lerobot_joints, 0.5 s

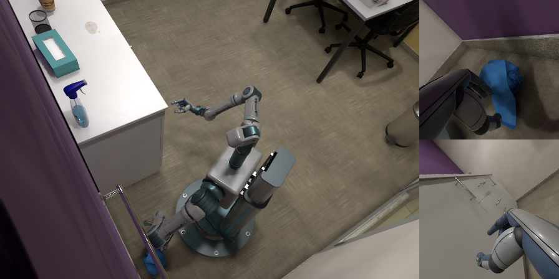R joints 89 68 39 96 -100 63 58, 574 -284 459, 55 83 -6, 83 -55 9, 23, tips 16 19 122, 15 76 123, 6 36 86, -9 31 79, -18 32 70. L joints 31 51 76 81 -107 -80 -147, 194 364 72, 1 -1 -100, 68 -73 1, 45, tips 15 -18 122, 21 -78 123, 4 -78 123, -13 -79 119, -28 -80 107. Torso joints 388. Camera -8 662 2075, 15 -48 -87, -83 -54 15
{"right_j1.pos": 88.5, "right_j2.pos": 68.3, "right_j3.pos": 38.6, "right_j4.pos": 95.7, "right_j5.pos": -100.2, "right_j6.pos": 63.0, "right_j7.pos": 57.6, "right_grip.pos": 24, "right_thumb_x.pos": 15.6, "right_thumb_y.pos": 18.7, "right_thumb_z.pos": 122.4, "right_index_x.pos": 15.0, "right_index_y.pos": 76.3, "right_index_z.pos": 123.2, "right_middle_x.pos": 6.2, "right_middle_y.pos": 36.3, "right_middle_z.pos": 86.5, "right_ring_x.pos": -8.8, "right_ring_y.pos": 31.5, "right_ring_z.pos": 78.5, "right_little_x.pos": -18.5, "right_little_y.pos": 31.9, "right_little_z.pos": 70.2, "left_j1.pos": 30.6, "left_j2.pos": 50.9, "left_j3.pos": 76.3, "left_j4.pos": 80.8, "left_j5.pos": -106.8, "left_j6.pos": -80.1, "left_j7.pos": -147.2, "left_grip.pos": 48, "left_thumb_x.pos": 15.2, "left_thumb_y.pos": -18.1, "left_thumb_z.pos": 121.7, "left_index_x.pos": 21.1, "left_index_y.pos": -77.9, "left_index_z.pos": 122.8, "left_middle_x.pos": 3.8, "left_middle_y.pos": -78.1, "left_middle_z.pos": 122.9, "left_ring_x.pos": -12.5, "left_ring_y.pos": -78.8, "left_ring_z.pos": 119.1, "left_little_x.pos": -27.7, "left_little_y.pos": -80.3, "left_little_z.pos": 106.5, "t1.pos": 388.2}

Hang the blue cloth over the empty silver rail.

{"right_j1.pos": 88.6, "right_j2.pos": 68.4, "right_j3.pos": 38.5, "right_j4.pos": 95.8, "right_j5.pos": -100.2, "right_j6.pos": 62.9, "right_j7.pos": 57.7, "right_grip.pos": 24, "right_thumb_x.pos": 15.5, "right_thumb_y.pos": 18.8, "right_thumb_z.pos": 122.4, "right_index_x.pos": 14.9, "right_index_y.pos": 76.2, "right_index_z.pos": 123.2, "right_middle_x.pos": 6.2, "right_middle_y.pos": 36.4, "right_middle_z.pos": 86.6, "right_ring_x.pos": -9.1, "right_ring_y.pos": 31.7, "right_ring_z.pos": 77.4, "right_little_x.pos": -18.2, "right_little_y.pos": 32.1, "right_little_z.pos": 70.6, "left_j1.pos": 27.6, "left_j2.pos": 43.7, "left_j3.pos": 77.0, "left_j4.pos": 69.2, "left_j5.pos": -108.0, "left_j6.pos": -75.5, "left_j7.pos": -151.8, "left_grip.pos": 50, "left_thumb_x.pos": 15.3, "left_thumb_y.pos": -17.0, "left_thumb_z.pos": 121.7, "left_index_x.pos": 21.1, "left_index_y.pos": -78.5, "left_index_z.pos": 122.7, "left_middle_x.pos": 3.8, "left_middle_y.pos": -77.8, "left_middle_z.pos": 122.9, "left_ring_x.pos": -12.5, "left_ring_y.pos": -78.6, "left_ring_z.pos": 119.1, "left_little_x.pos": -27.9, "left_little_y.pos": -80.6, "left_little_z.pos": 106.4, "t1.pos": 387.5}
